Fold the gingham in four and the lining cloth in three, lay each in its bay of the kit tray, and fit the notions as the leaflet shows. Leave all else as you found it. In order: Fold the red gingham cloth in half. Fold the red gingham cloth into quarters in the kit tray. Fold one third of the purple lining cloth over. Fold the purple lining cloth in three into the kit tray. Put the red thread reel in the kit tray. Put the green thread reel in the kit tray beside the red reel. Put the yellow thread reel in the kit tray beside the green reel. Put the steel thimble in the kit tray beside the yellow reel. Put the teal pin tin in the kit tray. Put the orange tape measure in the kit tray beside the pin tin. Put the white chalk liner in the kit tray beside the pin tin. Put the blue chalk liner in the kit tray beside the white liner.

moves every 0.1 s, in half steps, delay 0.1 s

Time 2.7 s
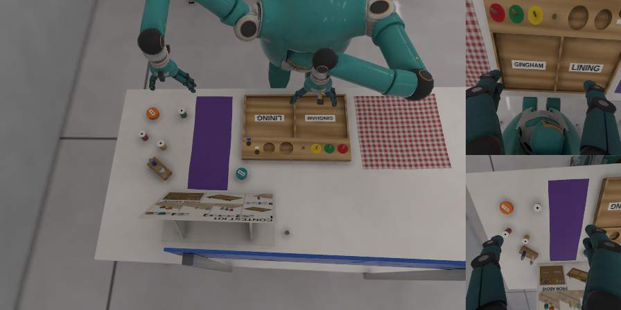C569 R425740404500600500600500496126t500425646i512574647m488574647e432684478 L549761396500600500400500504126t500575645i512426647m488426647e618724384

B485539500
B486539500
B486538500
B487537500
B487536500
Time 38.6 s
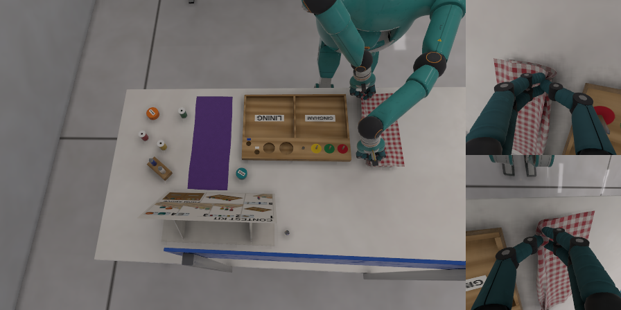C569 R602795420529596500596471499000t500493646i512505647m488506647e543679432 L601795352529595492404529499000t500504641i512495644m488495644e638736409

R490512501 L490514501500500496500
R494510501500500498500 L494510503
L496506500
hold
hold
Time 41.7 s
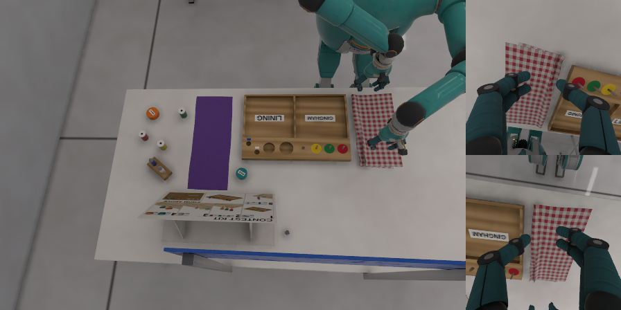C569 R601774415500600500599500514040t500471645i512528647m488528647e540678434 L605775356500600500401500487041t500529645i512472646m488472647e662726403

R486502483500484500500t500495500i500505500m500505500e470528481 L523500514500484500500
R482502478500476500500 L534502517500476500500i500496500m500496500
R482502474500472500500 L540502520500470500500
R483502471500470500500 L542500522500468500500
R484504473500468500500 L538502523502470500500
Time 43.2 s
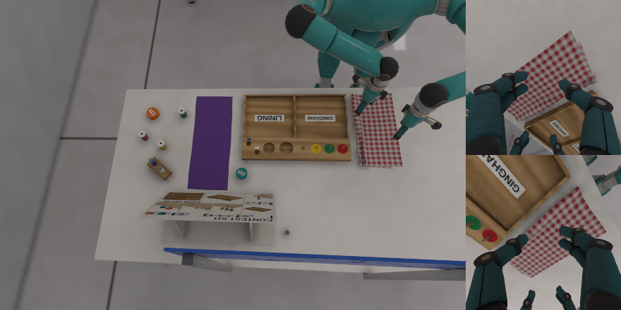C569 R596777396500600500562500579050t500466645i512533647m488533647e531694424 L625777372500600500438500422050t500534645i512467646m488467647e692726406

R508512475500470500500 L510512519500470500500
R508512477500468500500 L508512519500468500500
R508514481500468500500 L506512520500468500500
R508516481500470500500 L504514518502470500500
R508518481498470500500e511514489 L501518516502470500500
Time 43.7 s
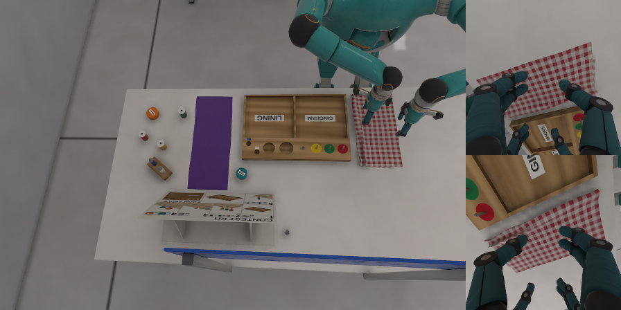C569 R598781390500600500536500593050t500466645i512533647m488533647e534699419 L628781378500600499464499407050t500534645i512467646m488467647e697727407

R508518481498470500500 L501520516500470500500
R507518485500472500500 L501518514500472500500
R505518489500476500500 L503518510500476500500
R503514490500482500500 L503514506500482500500
R503510492500488500500 L501510506500488500500
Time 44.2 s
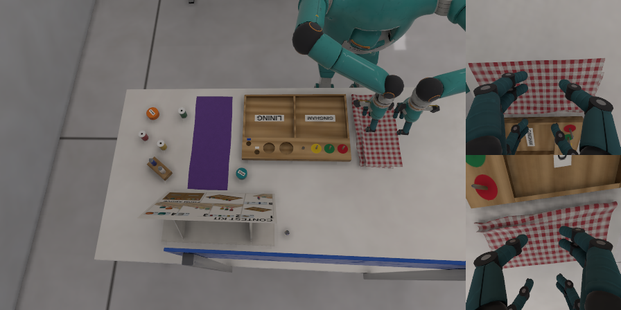C569 R600786385500600500510500600050t500466645i512533647m488533647e537704416 L628786382500600500490500401050t500534645i512467646m488467647e698729407

hold
hold
hold
R500508500 L502508500500500502500
R500516500 L502518500501500506500
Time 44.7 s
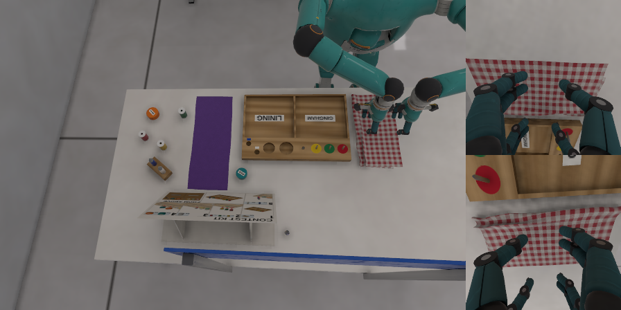C569 R601787384500600500505500600050t500466645i512533647m488533647e537705416 L628787382500600500495500400050t500534645i512467646m488467647e699729407

R498522500 L502524500501500510500
R498524500 L502526500501500512500
R498528498 L504530500501500512500
R498528498 L506530501501500512500
R500526500 L506528501499500512500
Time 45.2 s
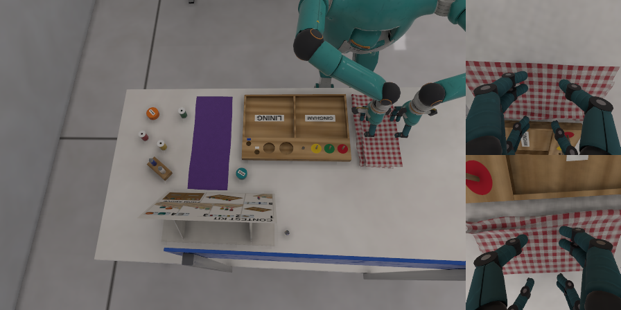C569 R600794384499600500505500600050t500466645i512533647m488533647e538708414 L629794383490600501495500400050t500534645i512467646m488467647e703734409

R500522502 L504524500499500510500
R500516502 L502518502501500508500
R500512502 L500512502
L502506500500500502500
R500502500 L500502500
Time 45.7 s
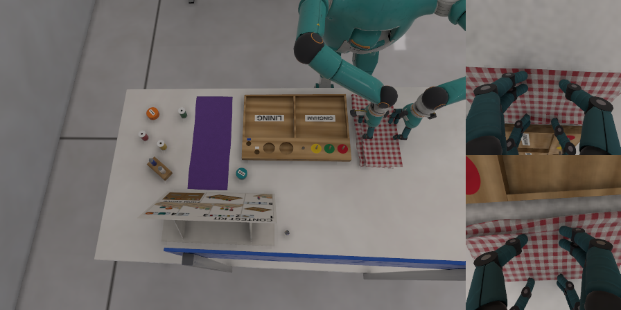C569 R600799384499600500505500600050t500466645i512533647m488533647e538711413 L629799383483599501495500400050t500534645i512467646m488467647e708738411

L500500500
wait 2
R500502500 L500502500
R500506500 L500504500
R500506500 L500506500
R500504500
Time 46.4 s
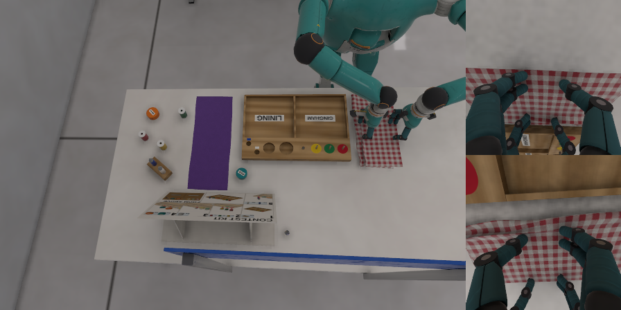C569 R600799384500600500505500600050t500466645i512533647m488533647e538711413 L629800383483599501495500400050t500534645i512467646m488467647e708739411

Re502496502
R498502500 Le500494500
R496500500 L496502500
R492500499 L492502499i500499501
R488504501 L492504501
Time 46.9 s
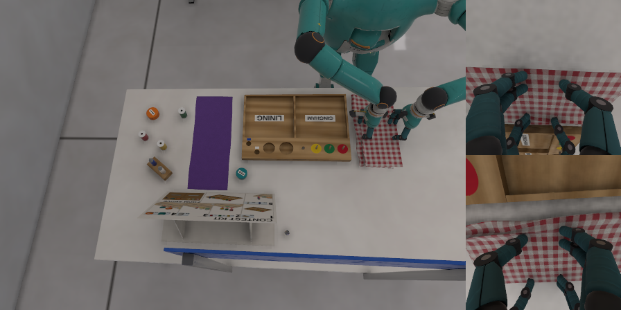C569 R600800384500600500505500600050t500466645i512533647m488533647e539710413 L629800383483599501495500400050t500534645i512467646m488467647e708738411

R490500501 L490502499
R492498501 L490502501
R492498499 L490502501
hold
hold
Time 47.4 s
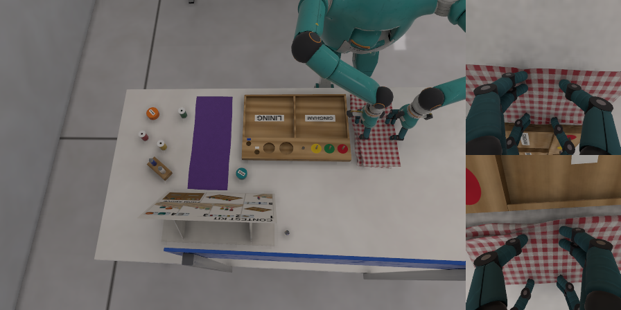C569 R597800384500600500505500600050t500466645i512533647m488533647e536710414 L626800383483599501495500400050t500534645i512467646m488467647e706738410

R500502500
hold
hold
R500502500
R500504500
R500504500
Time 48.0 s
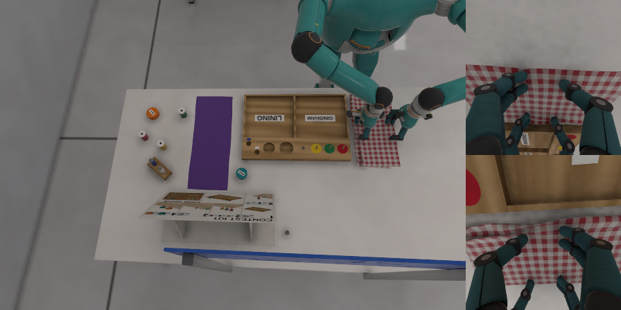C569 R597800384500600500505500600050t500466645i512533647m488533647e536711414 L626800383483599501495500400050t500534645i512467646m488467647e706738410

R500504500
L496504500i500499501
L492504501
L490504501
L490504501
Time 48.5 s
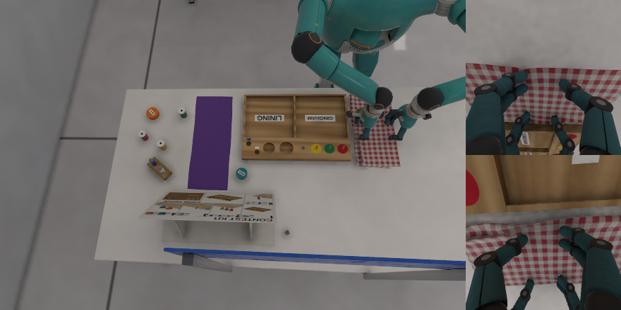C569 R597800384500600500505500600049t500466645i512533647m488533647e536711414 L625800383483599501495500400050t500534645i512467647m488467647e705738410

L490504501
L490504499i500498500
L492504499
Ri500501500 L494504501
hold
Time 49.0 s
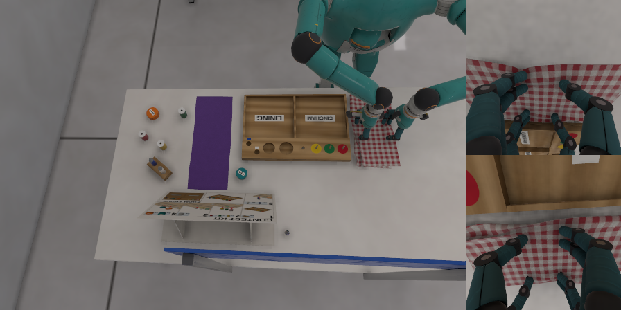C569 R597800384500600500505500600049t500466645i512533647m488533647e536711414 L623800383483599501495500400050t500534645i512467646m488467647e703739409

hold
Rm500501500 Li500499501
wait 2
L504502500
L512504499
L516504501
L518504500i500499501
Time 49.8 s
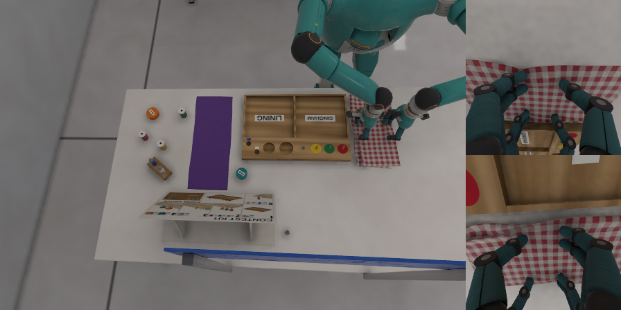C569 R597800384500600500505500600050t500466645i512533647m488533646e536711414 L624800383483599501495500400050t500534645i512467647m488467647e704739409

L516504501
L512502499
L506498499500500496500
L500492498499500492500
L488490499499500488500
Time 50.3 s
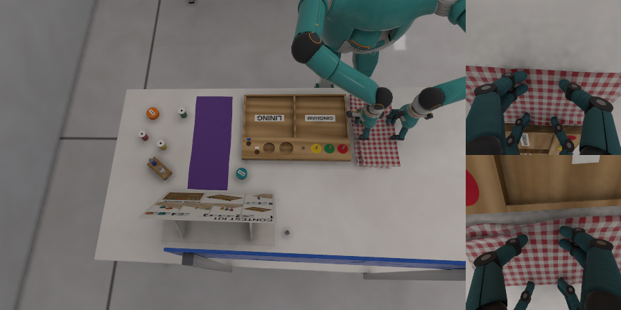C569 R597800384500600500505500600050t500466645i512533646m488533646e536711414 L627800383485599501496500400050t500534645i512466647m488467647e706738410

L478494500499500484500i500501499
L472500501498500482500
L474504502498500482500
L486510501499500488500
L496510500500500496500
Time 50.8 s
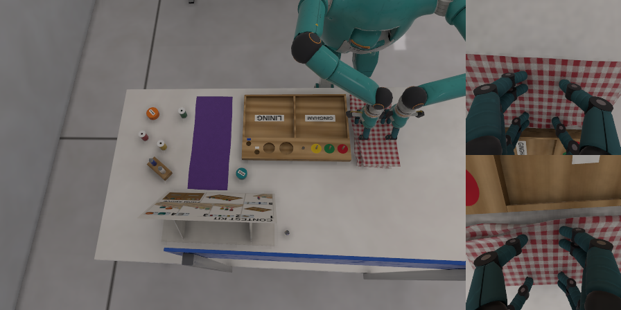C569 R597800384500600500505500600050t500466645i512533646m488533646e536711414 L622799383499600500496500400050t500534645i512467647m488467647e694736406

L500510500
L500506500
L500506500
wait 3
Rt500505500i500496500m500495500 Lt500496500i500504500m500504500
Ri500495500
Lt500496500i500504500m500505500
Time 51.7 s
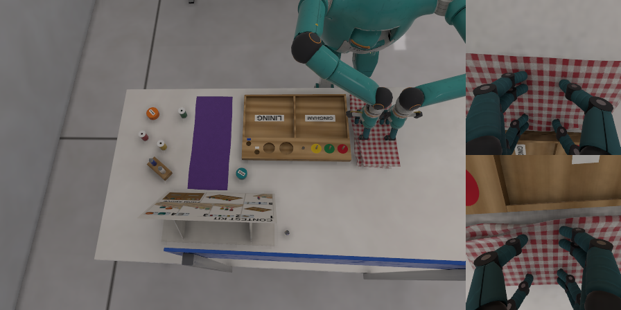C569 R597800384500600500505500600048t500467645i512532646m488533646e536711414 L621800383500600500496500400049t500534645i512467646m488468646e692736405

Rt500505500i500495500m500495500 L500506500t500496500i500504500m500504500
Ri500495500m500495500 Lt500496500i500504500m500504500
Rt500505500i500495500m500495500 Lt500496500i500504500m500504500
Rt500504500i500495500m500495500 Lt500496500i500504500m500504500
Rt500504500i500495500m500495500 Lt500496500i500504500m500504500
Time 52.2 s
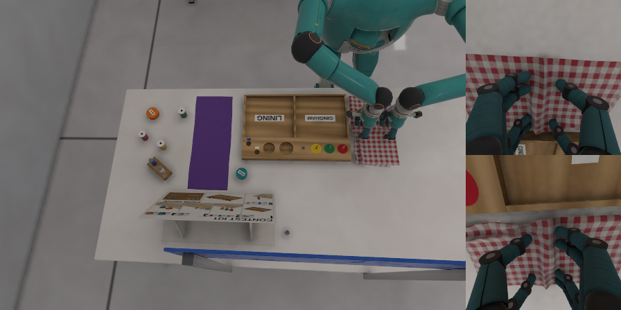C569 R597800385500600500505500600034t500474645i512525646m488526646e536711414 L621800383500600500496500400038t500528645i512473646m488473646e692736405

Rt500504500i500495500m500496500 Lt500496500i500504500m500504500
Rt500504500i500496500m500496500 Lt500496501i500504501m500504501
Rt500504500i500496500m500496500 Lt500496501i500504501m500504501
Rt500504500i500496500m500496500 Lt500496500i500504500m500504500
Rt500504500i500496500m500496500 Lt500494500i500505500m500505500
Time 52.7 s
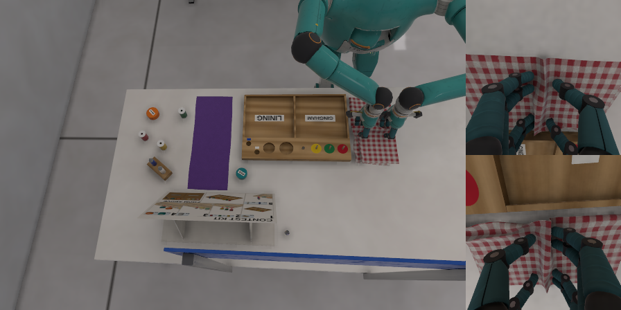C569 R597800385500600500505500600022t500480645i512519646m488520646e536711414 L621800383500600500496500400028t500523646i512478647m488478647e692736405

Rt500504500i500496500m500496500 Lt500494500i500505500m500505500
Rt500504500i500496500m500496500 Lt500495500i500504500m500504500
Rt500504500i500496500m500496500 Lt500495500i500505500m500505500
Rt500504500i500496500m500496500 Lt500495500i500504500m500505500
Rt500504500i500496500m500496500 Lt500495500i500504500
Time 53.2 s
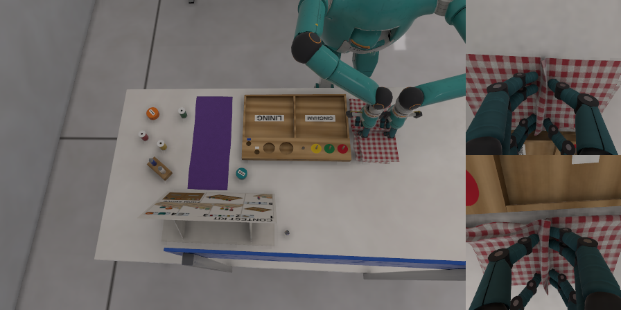C569 R597800384500600500505500600011t500486645i512513646m488514646e536711414 L621800383500600500496500400014t500515645i512484646m488484646e692736405

Rt500504500i500496500m500496500 Lt500495500i500504500m500504500
Rt500504500i500496500m500496500 Lt500496500i500504500m500504500
Rt500504500i500496500m500496500 Lt500496500i500504500m500504500
Rt500504500i500496500m500496500 Lt500496500i500504500m500504500
Rt500504500i500495500m500495500 Lt500497500i500505500m500505500
